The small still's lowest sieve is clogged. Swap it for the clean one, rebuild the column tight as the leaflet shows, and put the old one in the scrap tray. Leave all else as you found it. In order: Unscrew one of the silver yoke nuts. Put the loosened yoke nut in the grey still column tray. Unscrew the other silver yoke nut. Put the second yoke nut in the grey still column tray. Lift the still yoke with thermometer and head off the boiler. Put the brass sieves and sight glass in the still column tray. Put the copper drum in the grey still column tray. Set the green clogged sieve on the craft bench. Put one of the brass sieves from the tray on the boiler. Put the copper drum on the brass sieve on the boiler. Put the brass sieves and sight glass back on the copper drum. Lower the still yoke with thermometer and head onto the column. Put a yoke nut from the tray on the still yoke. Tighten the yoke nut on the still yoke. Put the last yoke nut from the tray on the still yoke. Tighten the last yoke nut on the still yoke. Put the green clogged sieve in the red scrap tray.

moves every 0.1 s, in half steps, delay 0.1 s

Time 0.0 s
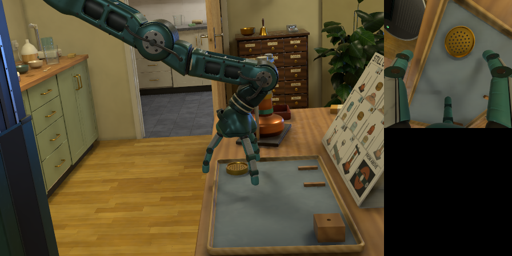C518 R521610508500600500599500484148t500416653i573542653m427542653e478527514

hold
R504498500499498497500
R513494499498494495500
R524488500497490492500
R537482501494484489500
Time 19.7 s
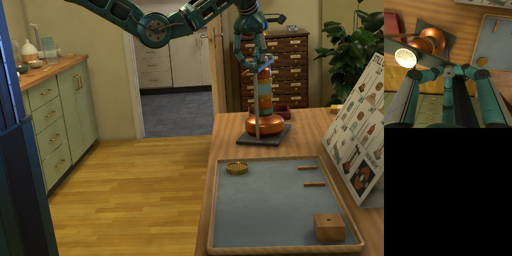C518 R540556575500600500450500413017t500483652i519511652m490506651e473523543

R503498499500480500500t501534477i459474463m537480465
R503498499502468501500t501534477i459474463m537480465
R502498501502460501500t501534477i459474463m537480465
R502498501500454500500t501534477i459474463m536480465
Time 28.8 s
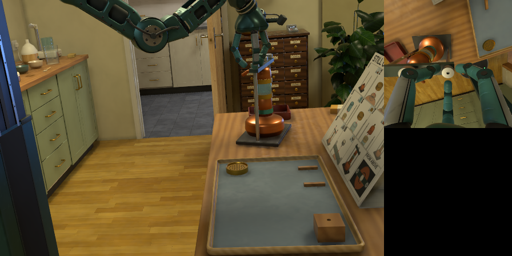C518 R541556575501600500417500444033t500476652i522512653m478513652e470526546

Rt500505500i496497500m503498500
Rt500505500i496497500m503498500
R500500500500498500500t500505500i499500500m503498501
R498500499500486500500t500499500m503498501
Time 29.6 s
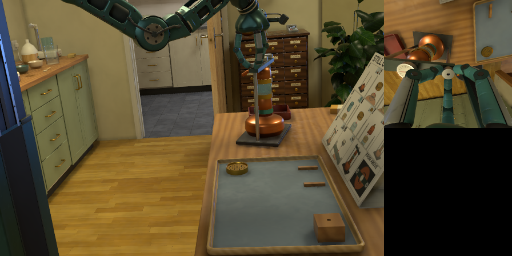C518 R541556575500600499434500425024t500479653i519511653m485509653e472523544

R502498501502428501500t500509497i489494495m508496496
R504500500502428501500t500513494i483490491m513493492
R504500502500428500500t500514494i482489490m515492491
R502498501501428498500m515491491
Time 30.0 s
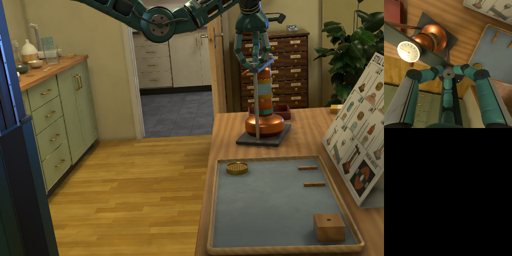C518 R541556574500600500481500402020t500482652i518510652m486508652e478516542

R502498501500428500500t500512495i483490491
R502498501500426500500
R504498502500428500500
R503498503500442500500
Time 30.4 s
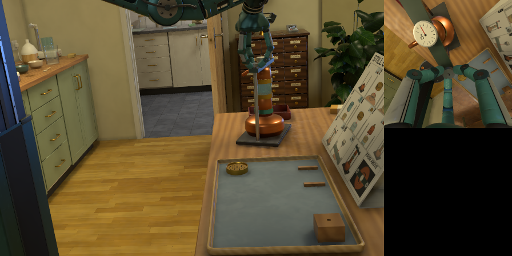C518 R541556574500600500533500405020t500482652i517510652m486508652e484504543

R501498503500458500500
R500498504500478500500
R500500504500492500500
hold
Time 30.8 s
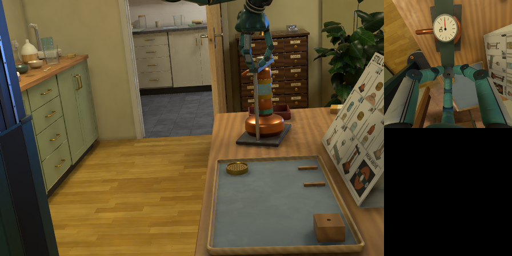C518 R541556574500600500555500417020t500482652i517510652m486508652e487495544

hold
Rt500509496i487492494m512494494
Rt500503499i495497498m504498498
Rt500499500i501500500m499500500
Rt500499500
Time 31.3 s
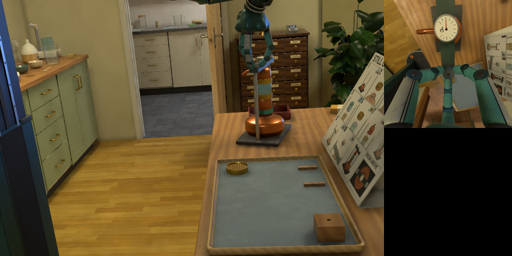C518 R541556574500600501556501417022t500481652i518511653m485509652e487494544

Rt500498500i501501500m499501500
Rt500497500i502501500m499501500
Rt500494500i505503499m495503499
R500500500i504503500m494504499
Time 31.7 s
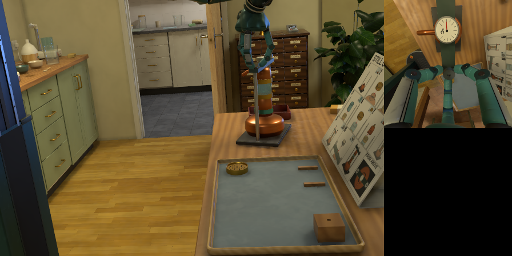C518 R541556575500600500556500417028t500478652i521512652m482511653e487494544

Rt500496500i502501500
hold
R501500498500502500500m499500501
R500500500500518500500
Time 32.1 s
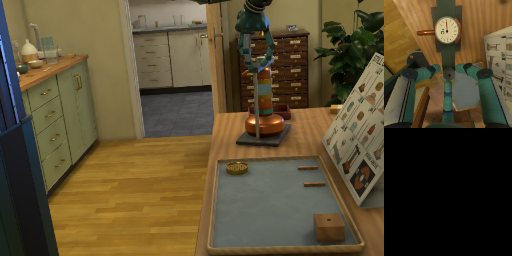C518 R541556575500600500555500417036t500474652i523513652m477513652e487494544

R500500500500536500500
R500500500500560500500
R500500500500578500500
R497500501500586500500
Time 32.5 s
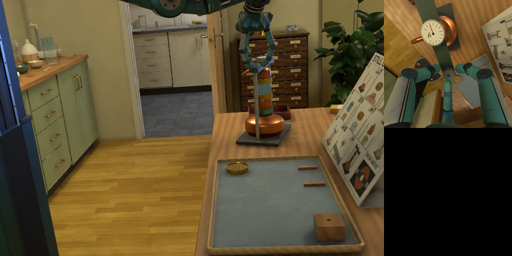C518 R542556575500600500511500401036t500474652i523513652m477513653e482509542

R498500499500586500500
R500500500500586500500
R499500502500588500500
R499500502500588500500
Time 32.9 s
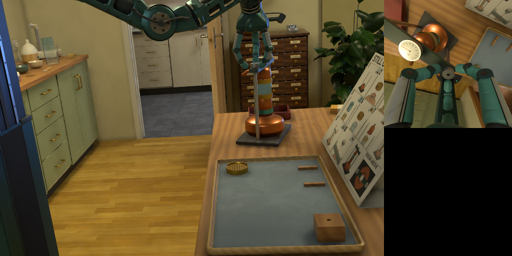C518 R542556575500600500458500409036t500474652i523513652m477513653e475521542

R500500500500584500500
R500500500500570500500
R498502499498552499500
R500500500498528499500
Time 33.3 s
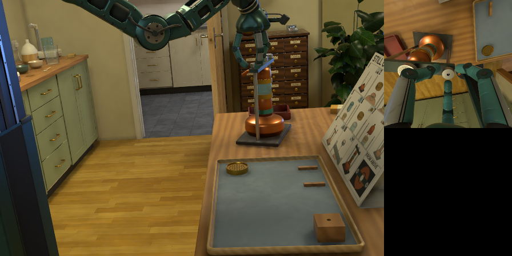C518 R542556575500600500419500441036t500474652i523513652m477513653e470525545

R500500500
hold
hold
Rt500503500i498499500m503498500
Rt500505500i496498500m505497500
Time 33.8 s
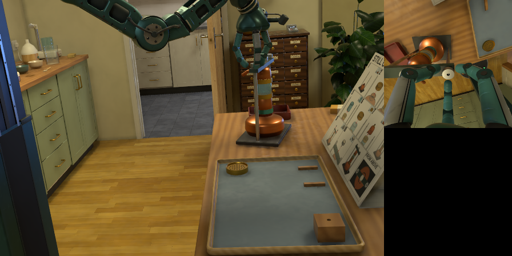C518 R542556575500600500417500444035t500474652i522513652m477513653e470525546

Ri496498500
Rt500505500i496497500m505497500
Rt500505500i496497500m505497500
Rt500505500i496497500m505497500
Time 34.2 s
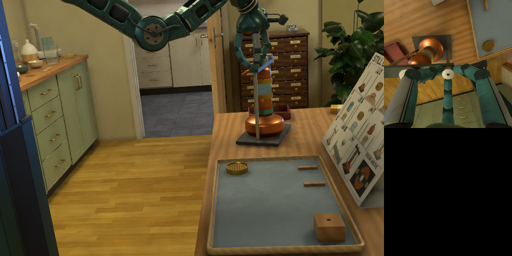C518 R542556575500600500417500444024t500480653i518511653m483510653e470525546

R500500500500498500500t500499500i500500499m505497500
R500500500500486500500t500503499i496497498m504497498
R501500498500470500500t500509496i489494494m510494494
R501500498500450500500t500511495i486492494m512493493
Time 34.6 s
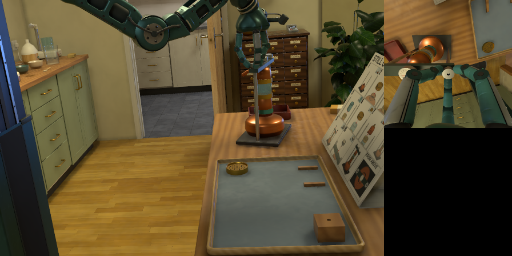C518 R541556575500600500426500433021t500481653i517510652m485508653e471525545

R501498498500436500500
R501496498502428501500t500510495m512493493
R501496498502428501500t500511495i485491492m514492492
R500496500500428500500t500513494i484490491m515491491
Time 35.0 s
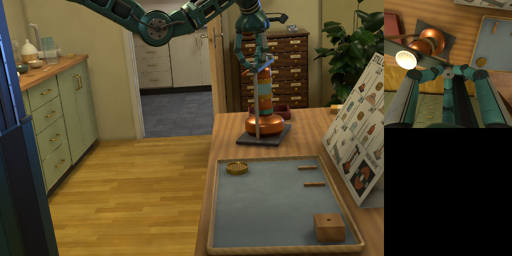C518 R541556574500600500462500408020t500481652i517510653m486508653e475520542

R500496500500428500500i483490491m516491491
R502496501502426501500
R502496501502426501500
R502496501503428499500
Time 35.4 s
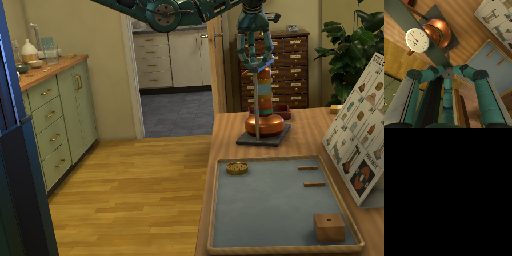C518 R541556574500600500520500402020t500482652i517510652m486508653e481511542

R502496501501430498500
R501496503500442500500
R501496503500458500500
R501496503500476500500
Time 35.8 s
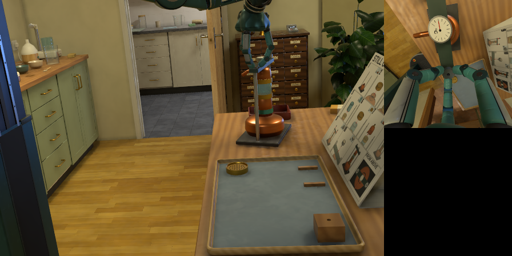C518 R542556574500600500552501415020t500482652i517510652m485508653e487496543

hold
hold
hold
R501498503t500507497i492495496m509495495
R501500503t500501500i499500500m501500500
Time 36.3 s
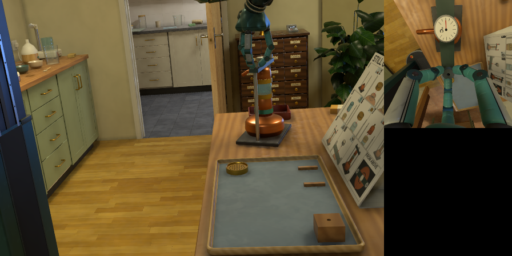C518 R542556574500600501556501417020t500482652i517510652m485508653e488493544

Rt500499500i501500500m499500500
R501500503498504499500t500498500i501501500m499501500
R501500503498518499500t500498499i502501499m499501499
R500502500500536500500t500497499m499501499
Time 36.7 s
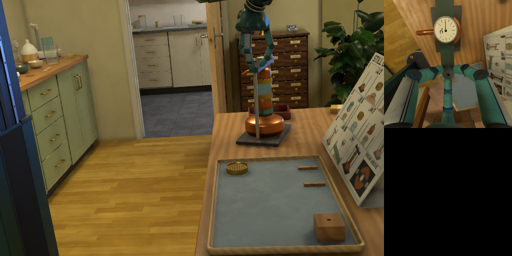C518 R542555575500600500552500415025t500480652i518511653m482510653e487496544

R498502499500560500500t500494500i505503500m494504499
R498502499500578500500i504502500m493504499
R498500499500586500500m495503499
R498500499500588500500m499501500
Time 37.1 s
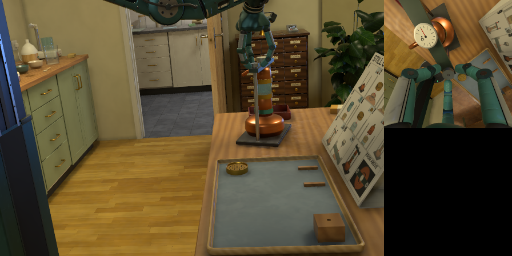C518 R542556574500600500504500400036t500474652i522513652m476514652e480513542

R500500500500588500500
R499502502500586500500
R500500500500586500500
R498500499500584500500
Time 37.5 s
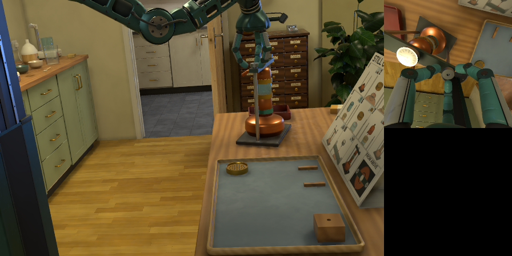C518 R542556574500600500445500417036t500474652i523513652m477513652e473522543

R499500502500570500500
R499500502498550499500
R499500502498528499500
R500502500
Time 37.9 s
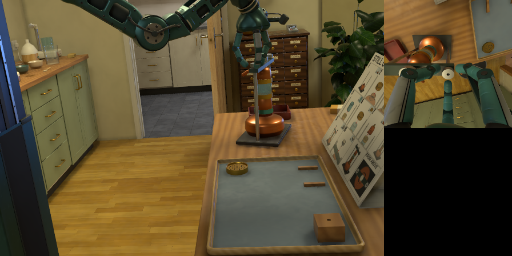C518 R541556575500600500417500445036t500474652i523513652m477513652e470525545

hold
hold
hold
Rt500503500i498499500m502499500
Rt500505500i496498500m504498500
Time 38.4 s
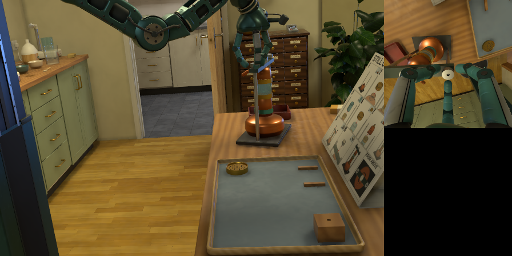C518 R542556575500600500417500444036t500474652i523513652m477513652e470525546

hold
Rt500505500i496498500m504498500
Rt500505500i496498500m504498500
Rt500505500i496498500m504498500
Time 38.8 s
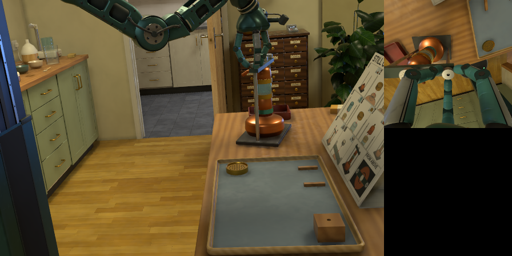C518 R542556575500600500417500444025t500480653i518511652m482511652e470525546

Rt500499500i496498500m504498500
Ri501500500m504498500
Rt500504498i496498498m503498498
Rt500511496i490494495m509495495
Rt500512496i487493494m511494494
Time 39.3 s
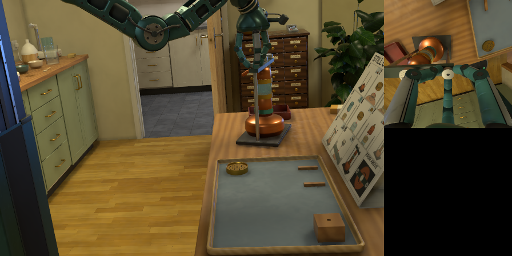C518 R542556575500600500417500444021t500481652i517510652m484509652e470525546

Rm511494494
R498498499501498498500i488493494
R498498499501486498500
R498498499500470500500
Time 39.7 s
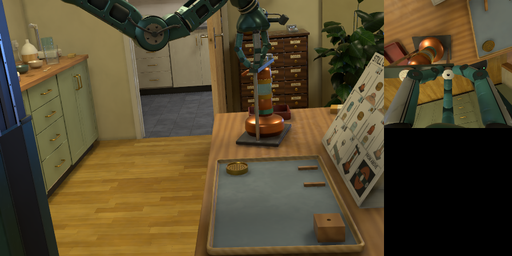C518 R542556575501600500419501441020t500482653i517510652m485509652e470525545

R500498500499450502500
R500498500499436502500
R500498500502428501500
R500496500502428501500
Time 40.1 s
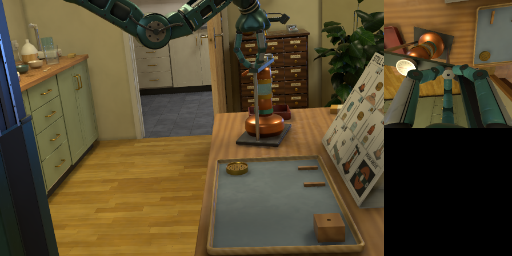C518 R542556575500600500450500413020t500482653i517510652m485509652e474522543

R500496500502428501500t500511495i487493493m511494494
R500496500500428500500t500512494i485492492m513493493
R500496500500426500500t500513494i483492491m515492492
R500496500500426500500t500514494i483491491m516492492
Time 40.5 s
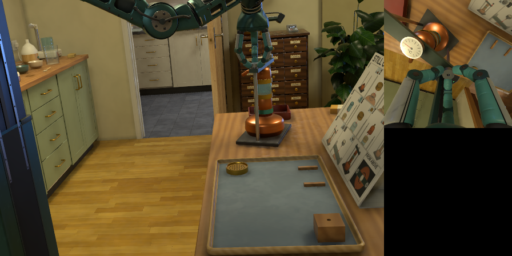C518 R542556574500600500494500400020t500482652i517510652m485509652e479514542

R500496500502428501500i483491491m516492492
R500496500500430500500i483492491m516492492
R500496500500442500500i483492491m516492491
R500494500500458500500i483492491m516492491
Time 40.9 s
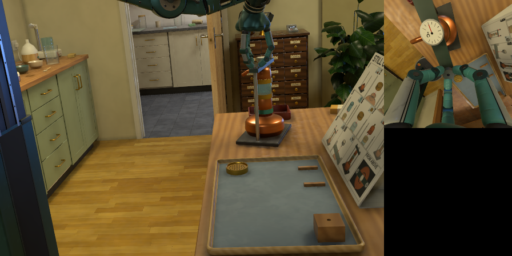C518 R542556574500600500547500412020t500482653i517510652m485509652e486499543

R500494500500478500500t500513493i483492491m516492491
R500496500501492498500i482492491m516492491
Ri482492491m516492491
Ri483492491m516492491
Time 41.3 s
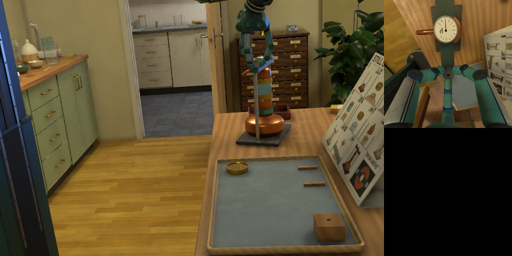C518 R542556574500600500556500417020t500482652i516509652m485509652e487495544

Rt500510496i487494494m512494494
R499498502t500504498i495498498m504498498
R499500502t500499500i501500500m499500500
Rt500499500
R500500500500502500500t500498500i501501500m499501500
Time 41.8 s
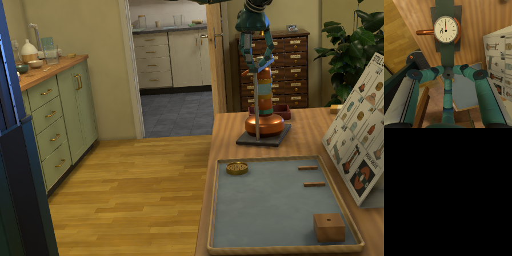C518 R542555574501600500556500417023t500481653i518510653m483510653e487495544

R500500500499518502500t500498500i502501500m498501500
R500502500499536502500t500494500i505503500m495503500
R498502499500560500500m495503500
R499500497500576500500i503502500
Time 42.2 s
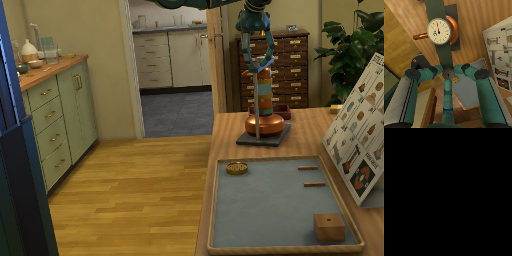C518 R542555575500600500534500406033t500476653i522512653m479512653e484504543

R498500499500586500500t500498500
R498500499500588500500
R497502501500588500500
R499502502500588500500
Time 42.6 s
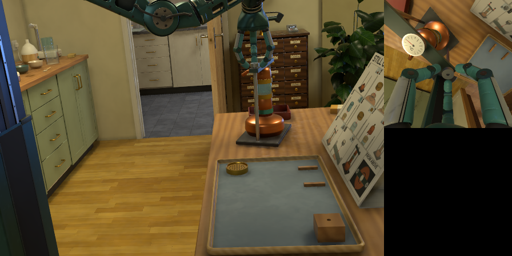C518 R542555574500600500472500404036t500474653i523513653m477513653e476518542

R499500502500586500500
R497500501501584498500
R497500501501568498500
R500502500500550500500
